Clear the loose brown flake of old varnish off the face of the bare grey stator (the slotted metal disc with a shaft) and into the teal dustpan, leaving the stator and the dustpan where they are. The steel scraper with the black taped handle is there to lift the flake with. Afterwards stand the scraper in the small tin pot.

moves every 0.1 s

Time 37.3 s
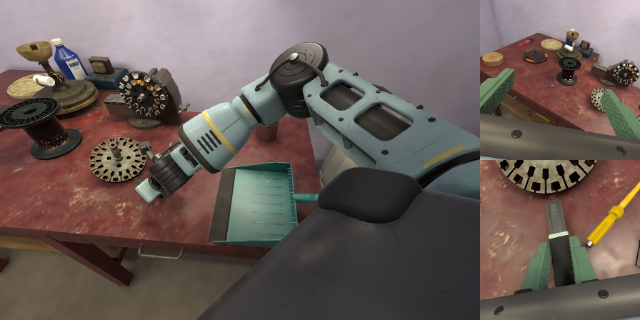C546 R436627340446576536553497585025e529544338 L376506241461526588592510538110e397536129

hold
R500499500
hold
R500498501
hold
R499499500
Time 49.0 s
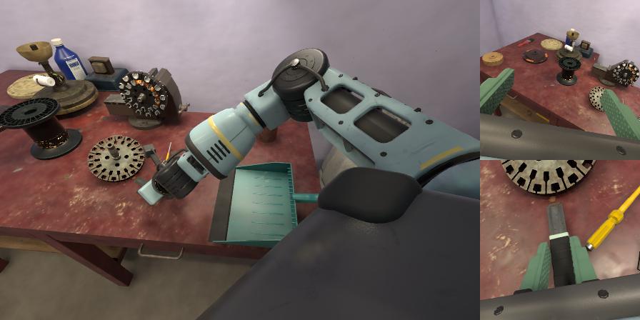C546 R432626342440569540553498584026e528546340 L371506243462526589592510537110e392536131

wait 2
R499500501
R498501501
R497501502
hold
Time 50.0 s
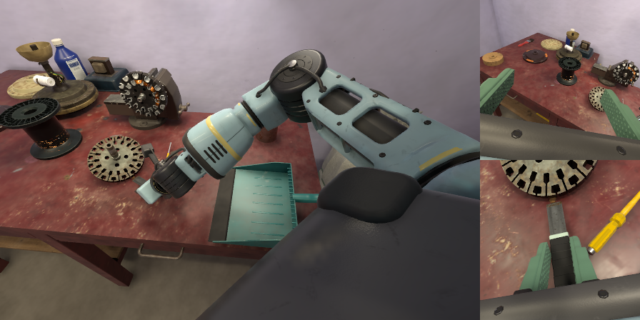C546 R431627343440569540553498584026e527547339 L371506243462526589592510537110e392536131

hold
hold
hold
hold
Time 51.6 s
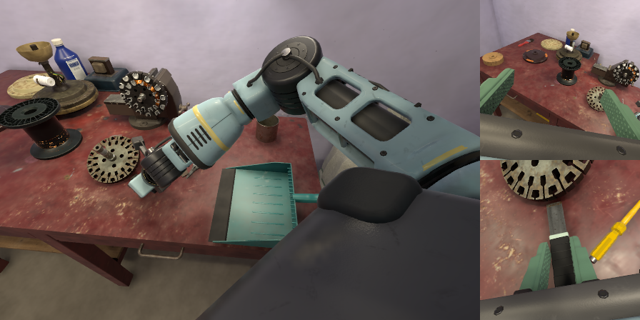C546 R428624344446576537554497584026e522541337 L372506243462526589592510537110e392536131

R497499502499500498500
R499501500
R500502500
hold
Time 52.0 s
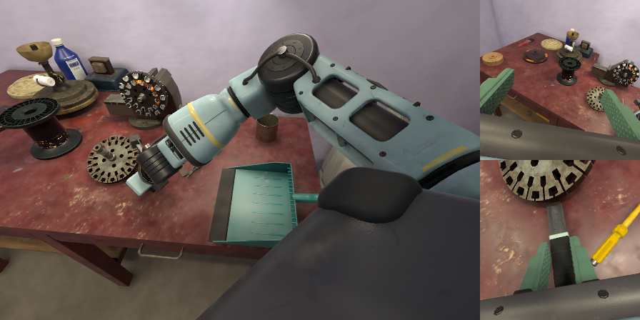C546 R427624345448577536554497584026e521540337 L372506243462526589592510537110e392536131

R501501499499500500500
R503500498499500499500
R506499496499500498500
R509498494499500497500
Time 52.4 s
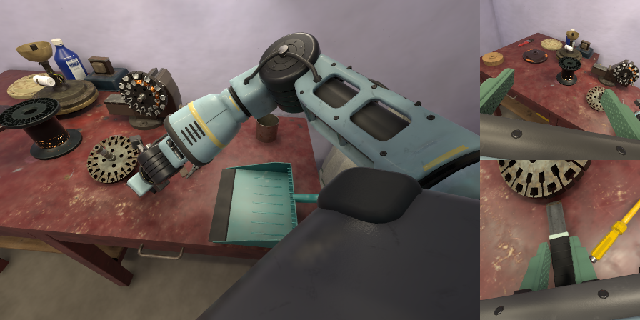C546 R429624344449578536554497584026e521540337 L371506243462526589592510537110e392536131

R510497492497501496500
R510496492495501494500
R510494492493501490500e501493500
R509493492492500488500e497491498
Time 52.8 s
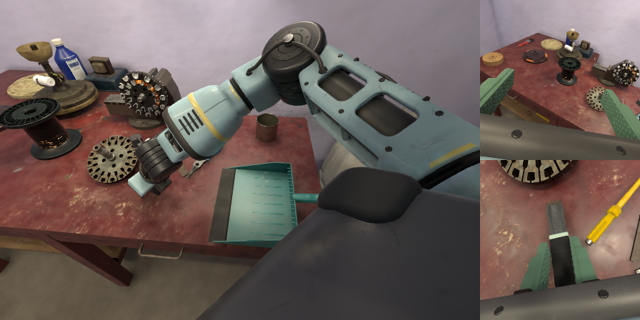C546 R433623341457585531555497584026e522536337 L371506243462526589592510537110e392536131

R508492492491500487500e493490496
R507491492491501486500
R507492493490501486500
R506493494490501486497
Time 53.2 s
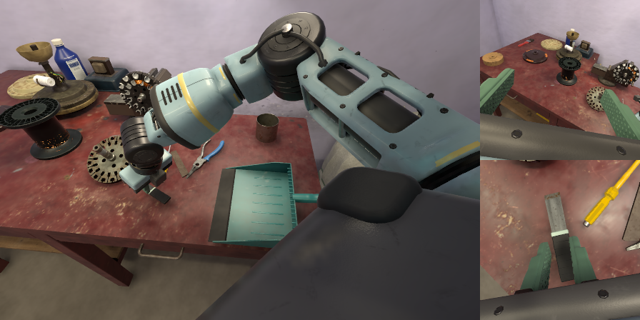C546 R437619338476595519555497583025e519533336 L371506243462526589592510537110e392536131

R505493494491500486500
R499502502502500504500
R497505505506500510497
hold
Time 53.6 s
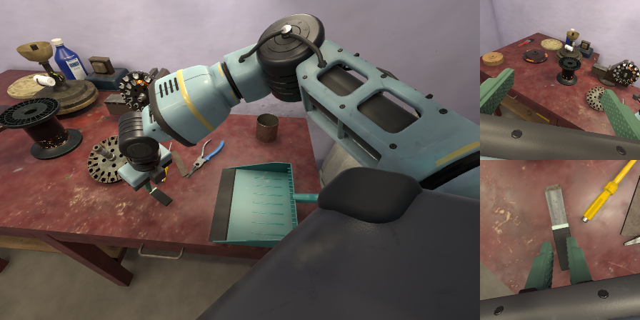C546 R441619337478596517555498584019e523534335 L376506241461526588592510538110e397536130

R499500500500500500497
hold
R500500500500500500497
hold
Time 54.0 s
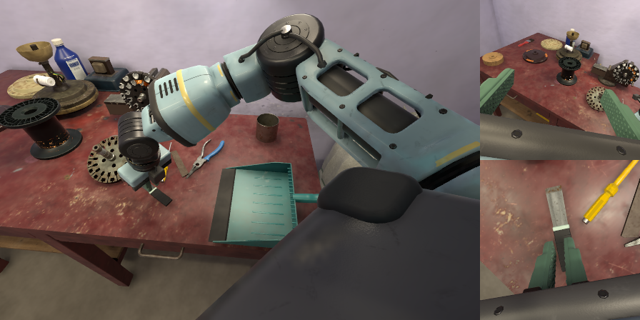C546 R440619337478596517555498584013e523534335 L376506241461526588592510538110e397536129

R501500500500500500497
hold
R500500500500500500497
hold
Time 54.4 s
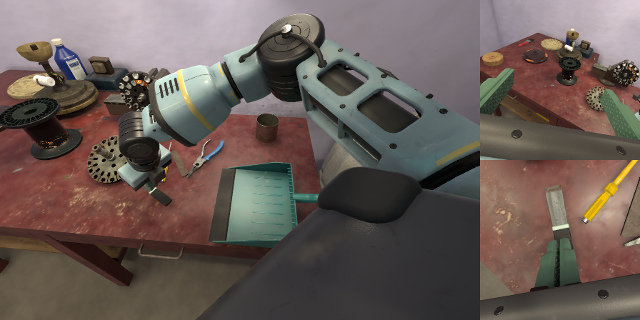C546 R440619336478596517555498584002e523534335 L376506241461526588592510538110e397536129

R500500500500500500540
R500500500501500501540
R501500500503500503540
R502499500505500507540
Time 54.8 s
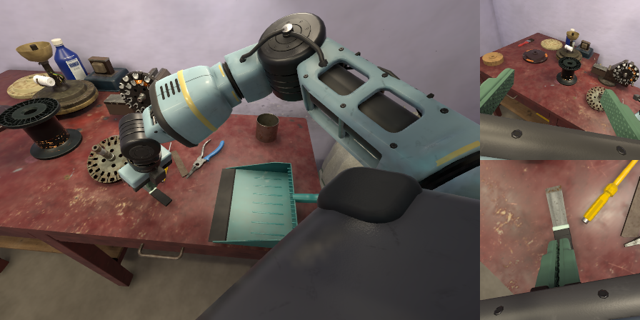C546 R441619336476595519555497584002e523533335 L376506241461526588592510538110e397536129

R504498499507501511540
R505497499509501514540
R506497498511500517529
R506497497512500519500
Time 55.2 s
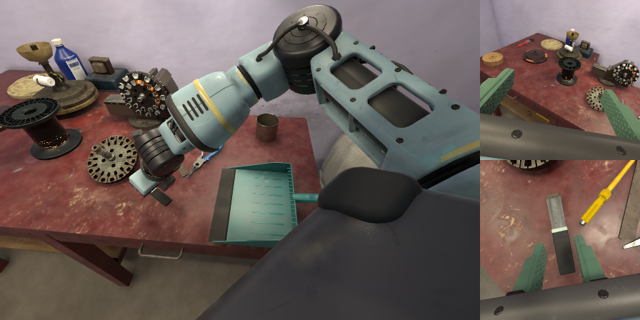C546 R439618337458585531556498583043e527532339 L371506243462526589592510537110e392536131

R507496497513501520500
R506495498512501519500
R505495498511500517500
R504496499509500513500
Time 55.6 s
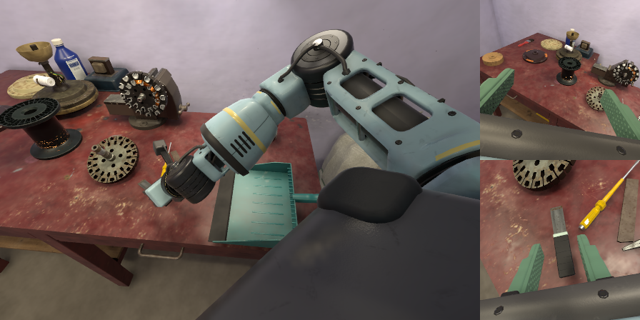C546 R442616336437564544557500582044e536541342 L371506243462526589592510537110e392536131

R503497500506500508500
R501498500503500505500
hold
hold
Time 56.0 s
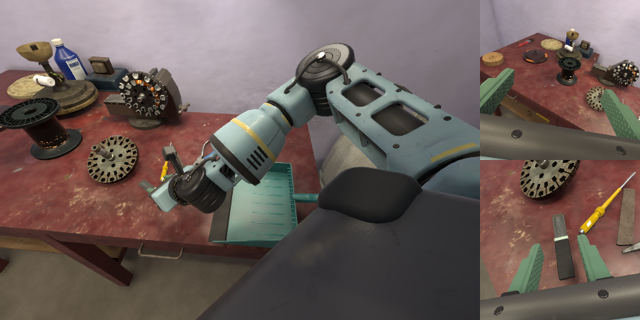C546 R443615335432556547557500582044e539545343 L372506243462526589592510537110e392536131

hold
R499503501
R497507502
R494513504
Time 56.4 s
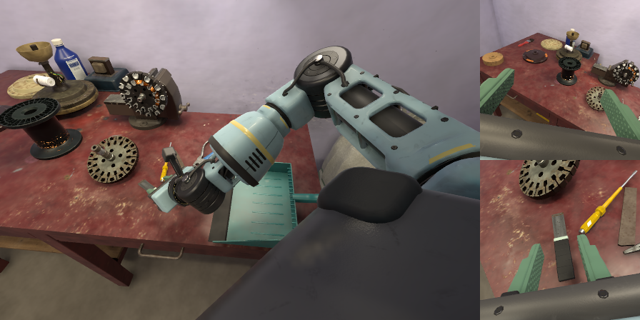C546 R442617336432556547557500582044e538546343 L372506243462526589592510537110e392536131

R492517505
R491519506
R491518506
R494514504
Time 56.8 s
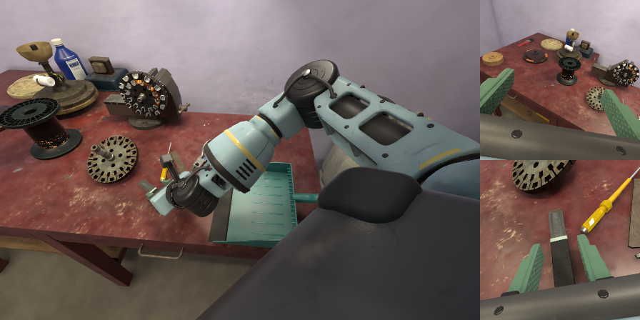C546 R438625338432556547557500582044e535552341 L371506243462526589592510537110e392536131

R496508502e493502498
R498504501e493499498
Re498500499
hold
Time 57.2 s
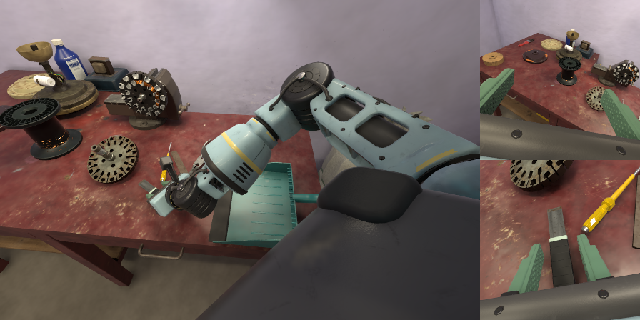C546 R437627339432556547557500582044e533552341 L371506243462526589592510537110e392536131

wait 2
R500500500
R500501500
R500502500
R500503500
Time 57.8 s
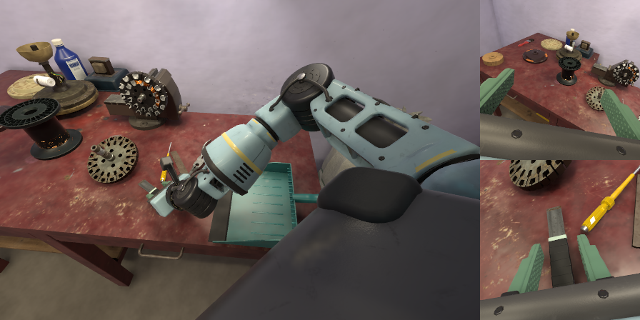C546 R437627339432556547557500582044e533553341 L371506243462526589592510537110e392536131

R500503500
R500502500
R500502500
R500502500
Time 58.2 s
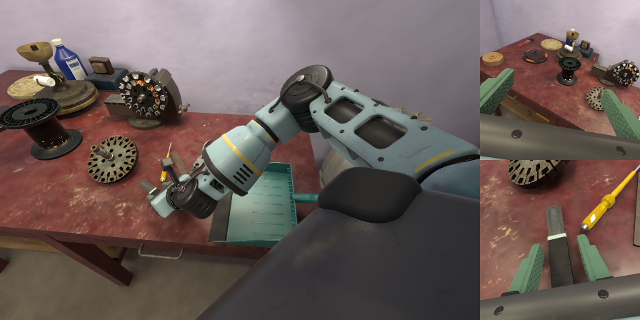C546 R437628339432556547557500582044e533554341 L371506243462526589592510537110e392536131

R500503500
R500503500
R500500500
hold
hold
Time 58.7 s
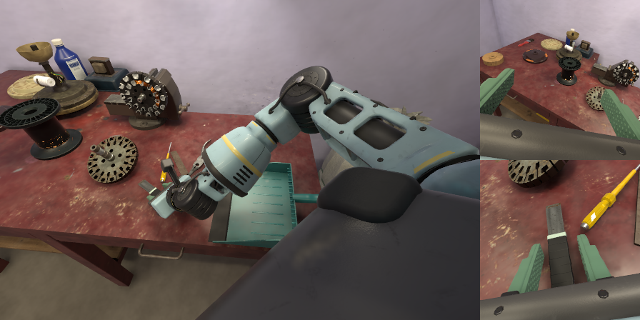C546 R437629339432556547556500583044e533554341 L371506243462526589592510537110e392536131

hold
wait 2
R500500500500500500497
hold
R500500500500500500497
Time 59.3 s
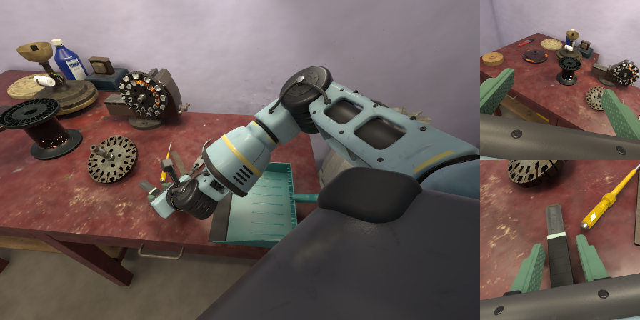C546 R437629339432556547557500583039e533554341 L371506243462526589592510537110e392536131

hold
R500500500500500500497
hold
R500500500500500500497
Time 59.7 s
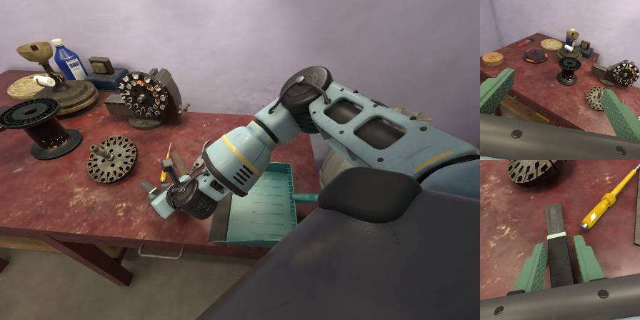C546 R437629339432556547557500583032e533554341 L371506243462526589592510537110e392536131

hold
R500500500500500500497
hold
R500500500500500500497
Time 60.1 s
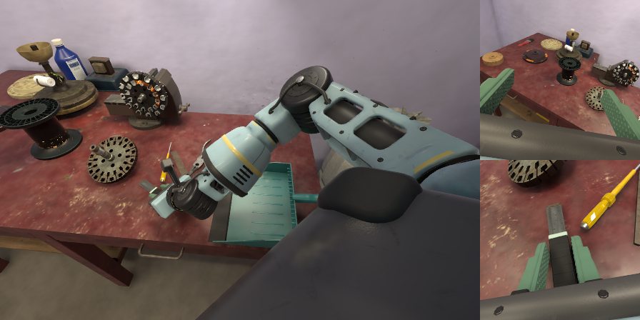C546 R437629339432556547557500582027e533554341 L371506243462526589592510537110e392536131

hold
R500500500500500500497
hold
R500500500500500500497
hold
R500500500500500500497
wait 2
R501497499499500498500
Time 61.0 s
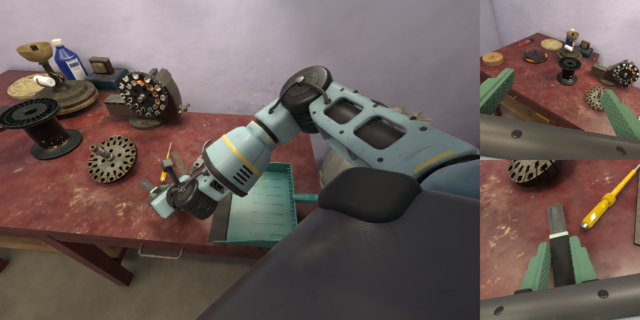C546 R437629339432556547557500582025e533554341 L371506243462526589592510537110e392536131

R502493498498500496500
R505491496497500495500
R508491494496500494500
R510492493495500493500
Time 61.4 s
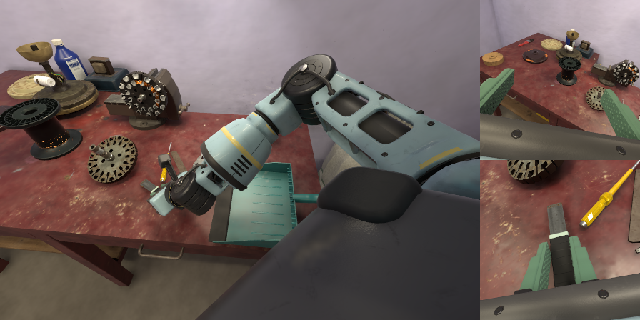C546 R439626337436563544557499582025e533548341 L371506243462526589592510537110e392536131

R510494493496500494500
R508496494497500495500
R505498496498500497500
hold
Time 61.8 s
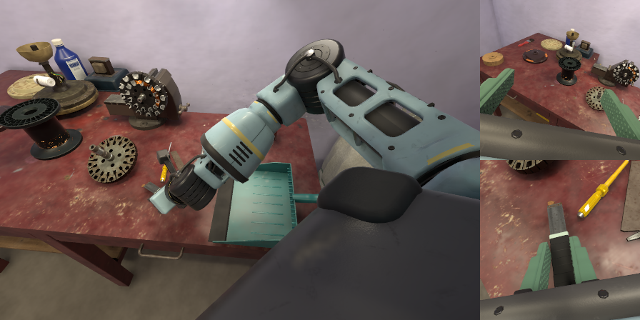C546 R443624335441569541557499582025e533543342 L371506243462526589592510537110e392536131

hold
hold
R498498501498499497500
R495495503496499494500
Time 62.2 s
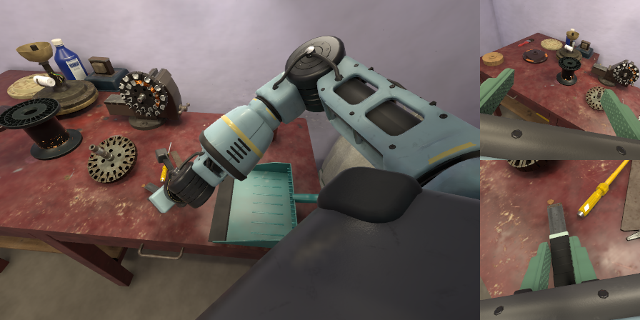C546 R442623335443572539556499583025e533542341 L371506243462526589592510537110e392536131

R491492506494498490500e489480496
R488491507491496487500e486478494
R486490507490496486500e482480492
R486491507491496487500e484489493
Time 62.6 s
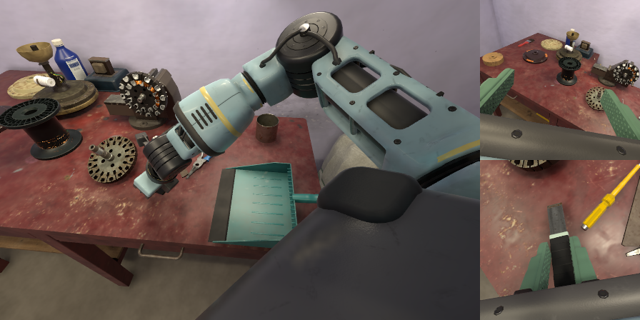C546 R437620338456586528552499585025e527534339 L371506243462526589592510537110e392536131

R491497503494497492500e492500497
R497502501e498506500
R501504500
R501502500
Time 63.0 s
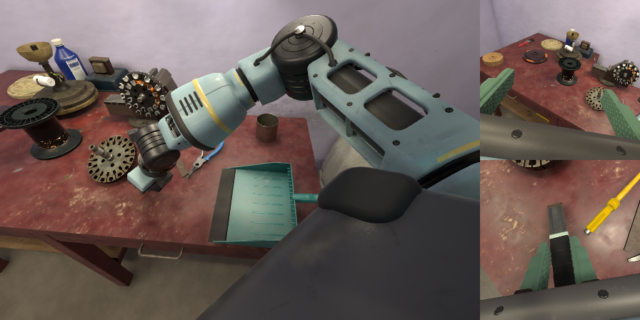C546 R436620339460588524550500586025e525534338 L371506243462526589592510537110e392536131

R503502499500499500500
R506501499500497500500
R511500499500494500500
R515500498500491500500
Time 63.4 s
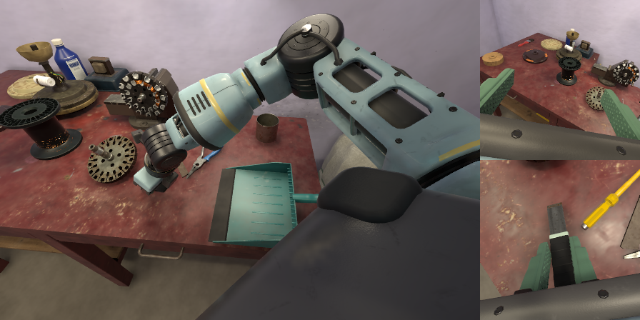C546 R439620339459588521545499589025e528534339 L371506243462526589592510537110e392536131

R517500498500490500500
R517500498500490500500
R517500498500490500500
R518500499500491500500
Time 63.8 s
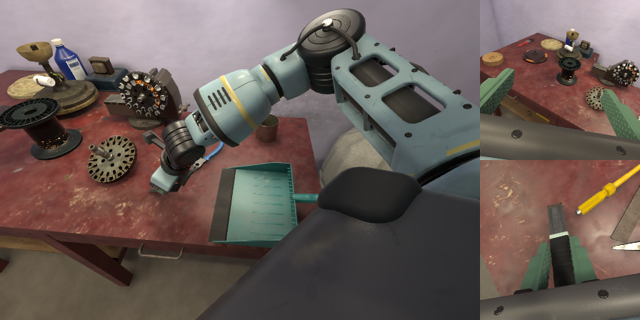C546 R447620338456589515531499595025e536533342 L371506243462526589592510537110e392536131

R518501499500492500500
R516501499500494500500
R511500499500495500500e515506503
R507500500500497500500e514508503
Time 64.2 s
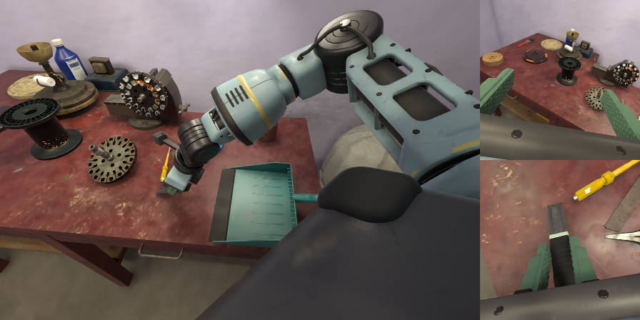C546 R453621338455588511522499597025e544534343 L371506243462526589592510537110e392536131

hold
R501500500
hold
hold
R500500502
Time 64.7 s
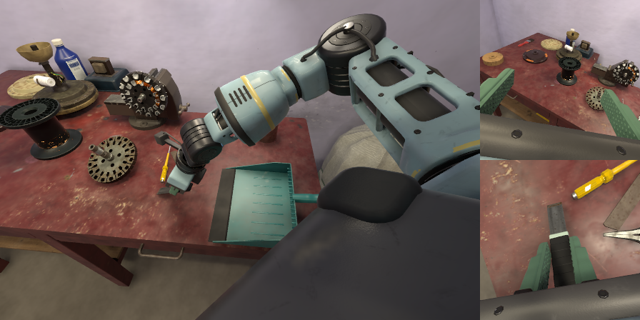C546 R453621338455588511522499598025e545535344 L371506243462526589592510537110e392536131

R500500503
R500500503
R500500503
R503500502499499501500
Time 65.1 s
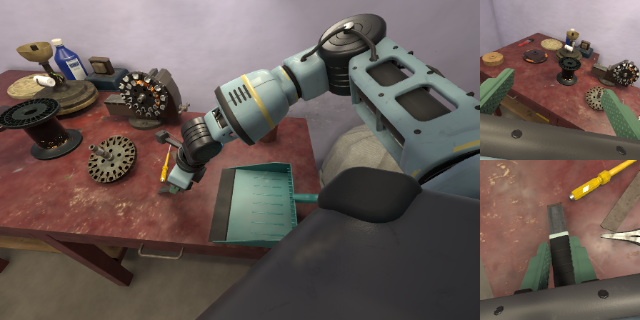C546 R453621339455588511522499598025e545535344 L371506243462526589592510537110e392536131

R506500500
R511501498500499500500
R515500498501498500500
R519500498500498500500
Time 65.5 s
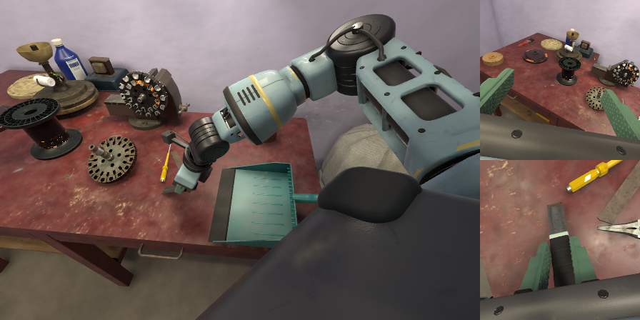C546 R458621338454588510520500598025e550535344 L371506243462526589592510537110e392536131

R521501497
R521501496
R521501496
R521501496
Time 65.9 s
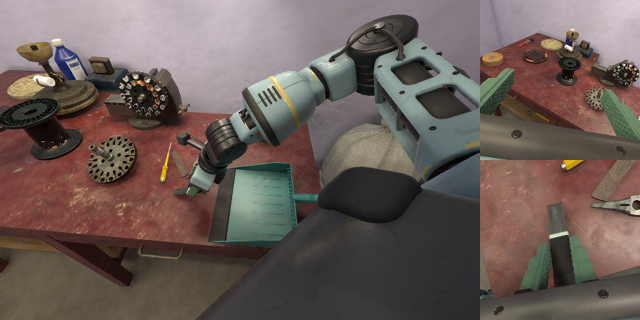C546 R467621337454588509519500598025e559535344 L371506243462526589592510537110e392536131

R521501496
R521501496
R521501496e524510497
R521501496
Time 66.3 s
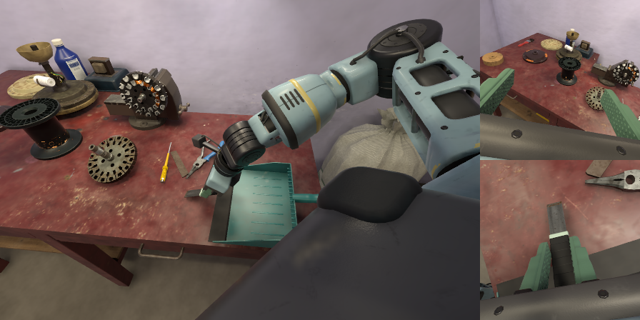C546 R476621335454588509519500598025e569537343 L371506243462526589592510537110e392536131

R521501496500499500500
R521501496
R521500496
R519500496
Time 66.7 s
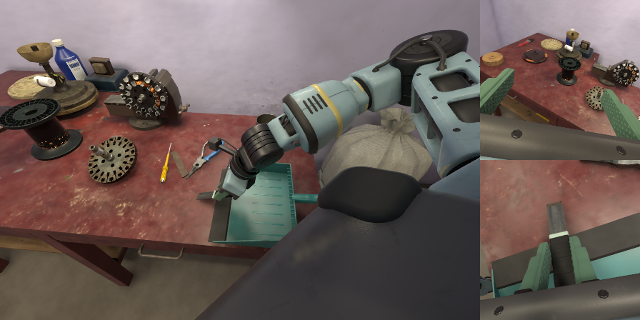C547 R484621333453588508518500598025e578538341 L371505241461526588592510538110e392535130

R517500497
R512501498
R508501499
hold
